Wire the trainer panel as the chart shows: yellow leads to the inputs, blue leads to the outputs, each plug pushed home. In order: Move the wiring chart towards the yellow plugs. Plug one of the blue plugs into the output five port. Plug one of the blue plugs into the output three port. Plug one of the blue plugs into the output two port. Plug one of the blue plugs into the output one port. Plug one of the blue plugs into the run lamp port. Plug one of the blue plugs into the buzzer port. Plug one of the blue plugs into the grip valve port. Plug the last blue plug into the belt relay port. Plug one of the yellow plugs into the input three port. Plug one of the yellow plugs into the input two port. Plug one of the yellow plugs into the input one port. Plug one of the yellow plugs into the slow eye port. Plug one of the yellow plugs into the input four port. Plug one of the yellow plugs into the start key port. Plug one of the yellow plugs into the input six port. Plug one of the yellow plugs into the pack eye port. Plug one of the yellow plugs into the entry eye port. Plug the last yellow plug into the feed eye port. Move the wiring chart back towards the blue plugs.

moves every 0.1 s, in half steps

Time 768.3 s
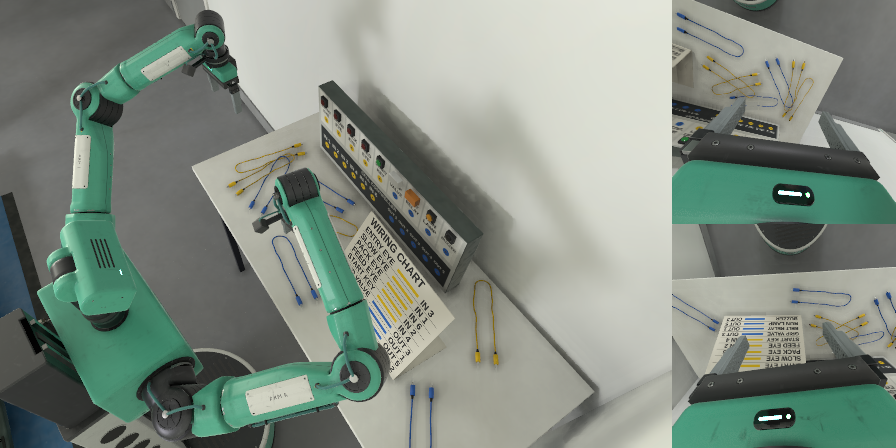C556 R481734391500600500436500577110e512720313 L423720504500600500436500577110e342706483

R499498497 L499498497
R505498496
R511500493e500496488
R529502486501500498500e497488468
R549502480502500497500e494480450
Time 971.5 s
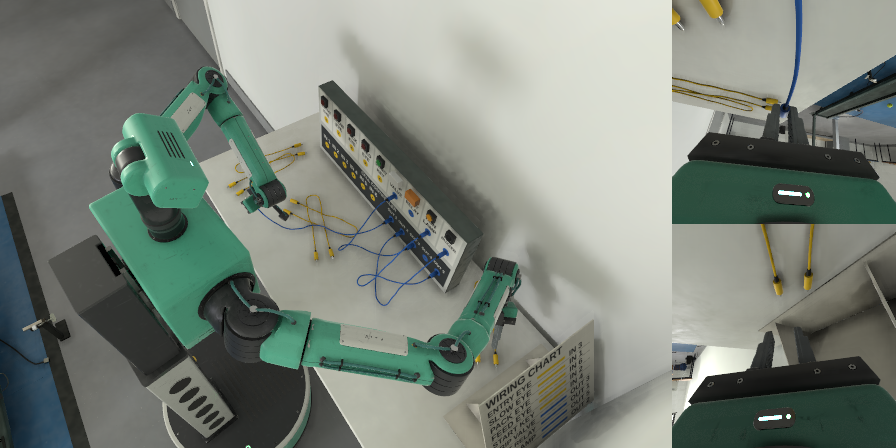C556 R604808356491577437599500487030e555736320 L428815487455576546428500430013e404726525

L559444478500530500500
L561446475500532500500
L562446476500532500500
L562446476500532500500e552456477
L563446474500534500500
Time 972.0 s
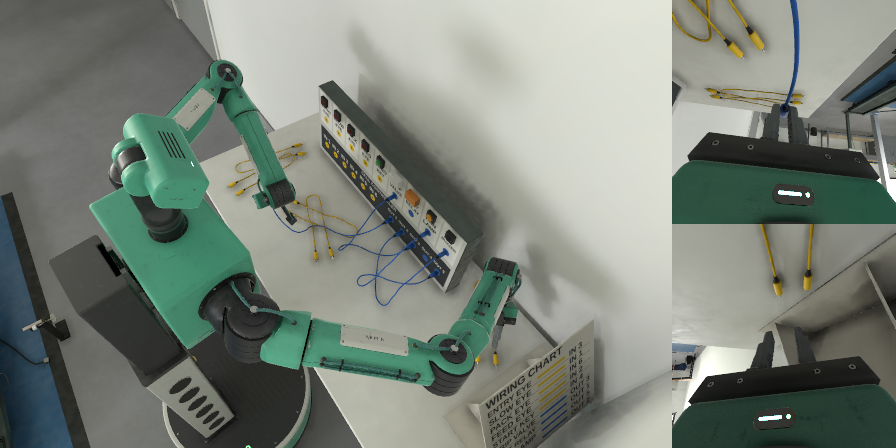C556 R605808356491577437599500487030e556736320 L443802482468577556413500451013e418716520

L563448474500534500500e557442466
L564454472501532498500e557430461
L565460471501532498500
L564464465500532500500
L566466462498532499500
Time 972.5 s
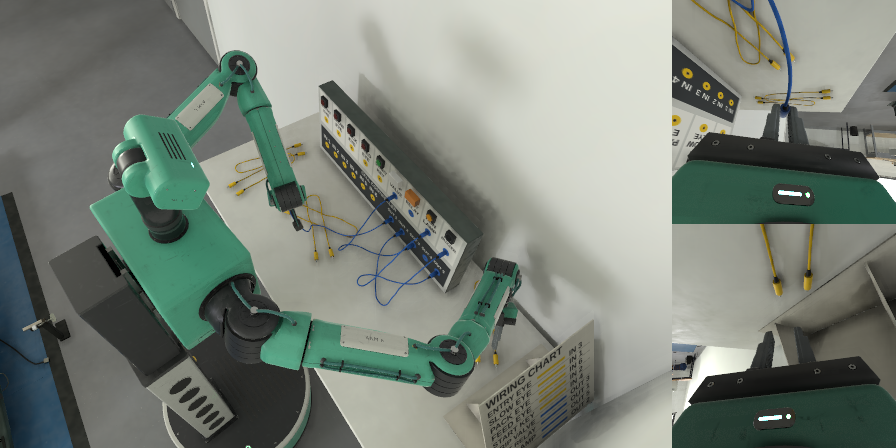C556 R605808356491577437599500487030e555736320 L463789473488576564402500482013e432703511

L566472462498534499500
L565472459500534500500
L565472459501532498500
L568472458499532497500
L568474458498534499500e529476466
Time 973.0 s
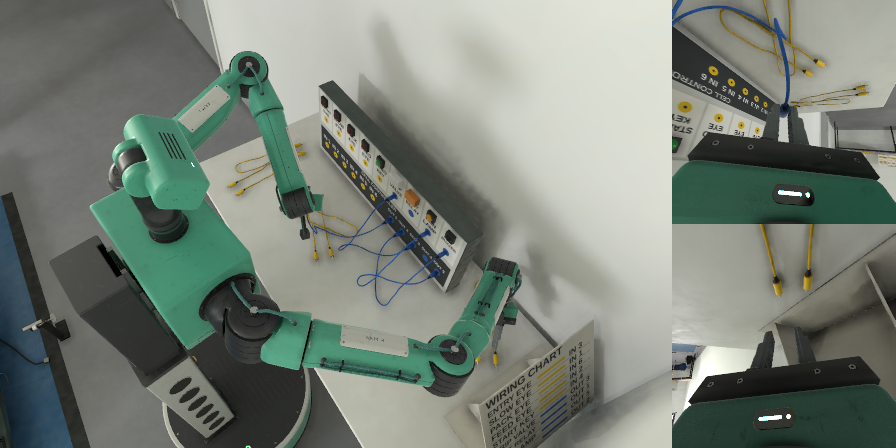C556 R605808356491577437599500487030e556736320 L481782462508576564401500512013e442697502

L568474458500534500500
L567472460500534500500
L565472459500532500500
L565472459499532497500
L567476460499534497500
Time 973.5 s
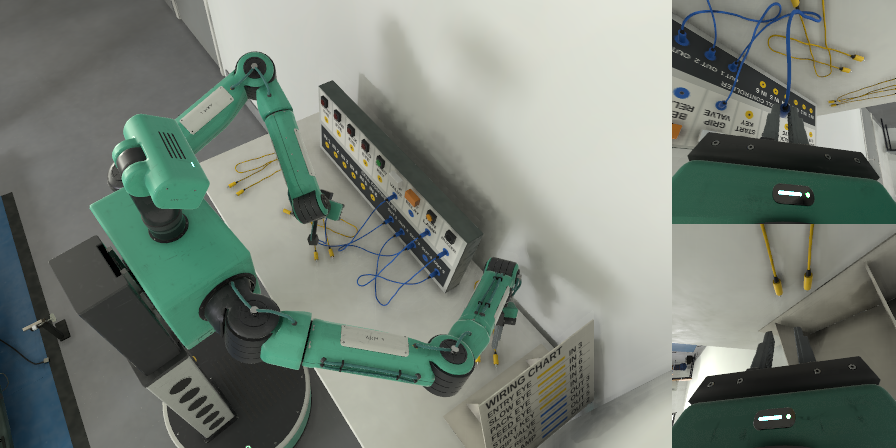C556 R605808356491577437599500487030e555736320 L500775451526577559409500541013e448691494

L569482464498534499500
L568492466500534500500e516514488
L569502473501532498500
L569512477499532497500
L569518480498534499500
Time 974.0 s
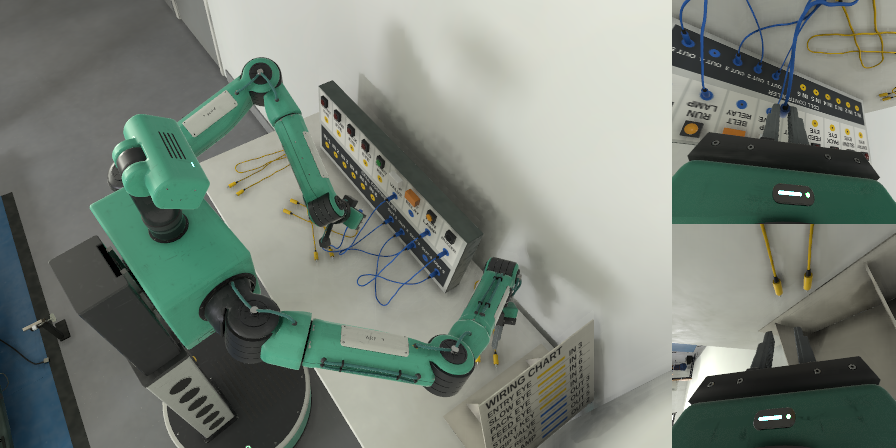C556 R605808356491577437599500487030e555736320 L517773444541576550423500564013e452693490

L569524484500532500500
L568528493500528500500
L569530501498524499500
L567532508498520499500
L561530519499514497500
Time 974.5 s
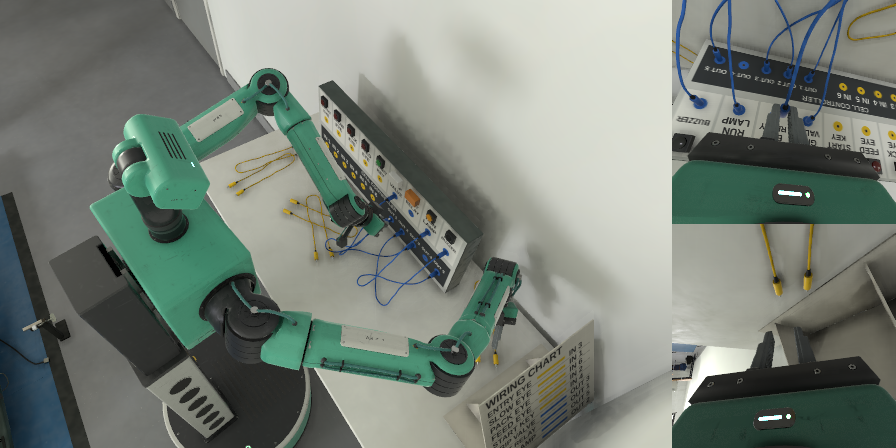C556 R605808356491577437599500487030e555736320 L538781441553577536444500583013e456700488

L551526525
L539520525
L527512518500500500500
L515504511
L506500506
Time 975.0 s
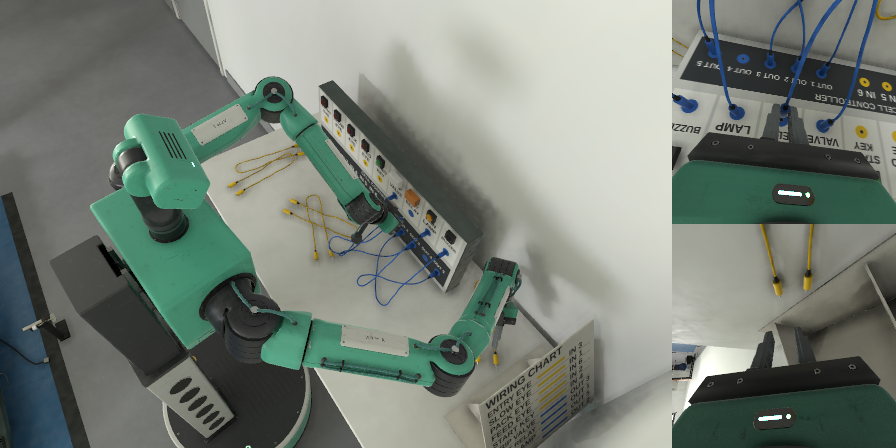C556 R605808356491577437599500487030e555736320 L549786446554577535446500584013e458705486

hold
hold
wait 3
L495496501
hold
hold
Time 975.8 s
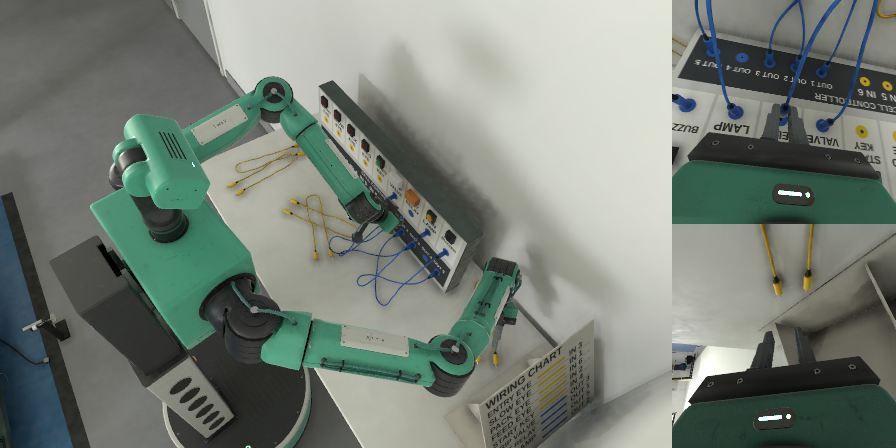C556 R605808356491577437599500487030e555736320 L549786447554576535446500584013e458705487

hold
L499498502
L502498504
L503498506
L505498507
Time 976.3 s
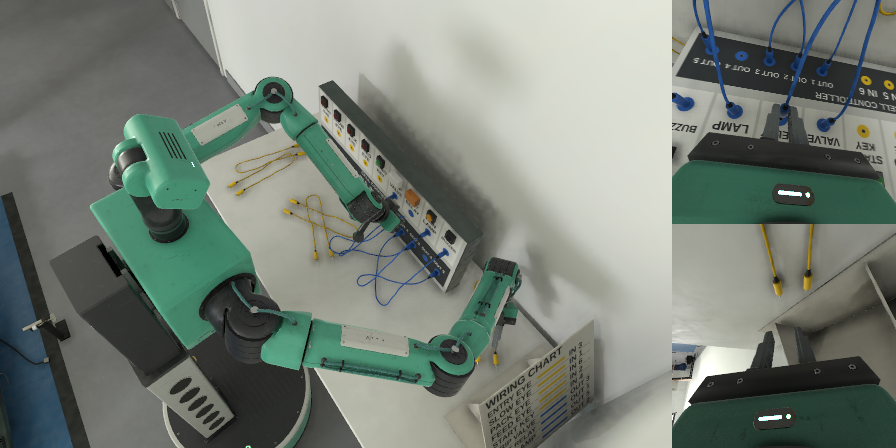C556 R605808356491577437599500487030e555736320 L550786448554577535446500584013e458705487

L505498507
L506498506
L507498504
L506498506
L506498506
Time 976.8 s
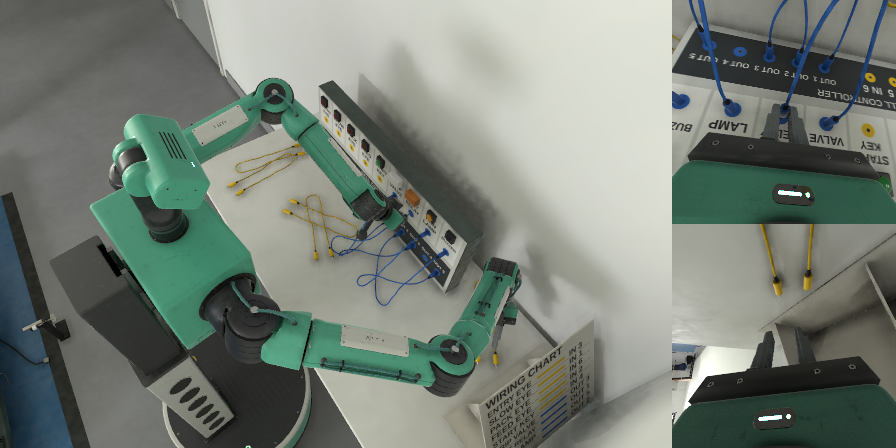C556 R605808356491577437599500487030e555736320 L552786449554577535446500584013e458706486

L503498506
L501498503
L501498503
L501498503
L501498503
